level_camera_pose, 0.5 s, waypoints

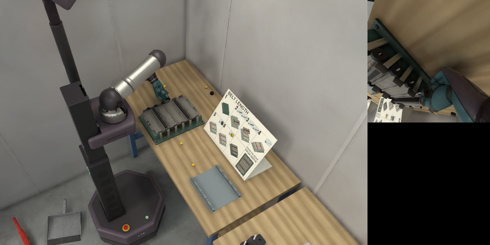R -99 1432 1454, 73 3 -68, -2 100 2, 12, tips 15 28 124, 15 66 126, 7 44 68, -10 42 60, -21 40 54. Base. Camera 1488, 0 75 66, 100 -1 0
R475858614573503432498600502012t500500500i500500500m500500500r500500500l500500500 B500500500

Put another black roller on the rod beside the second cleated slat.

R477858611573503432498600502000t500505499i501495499
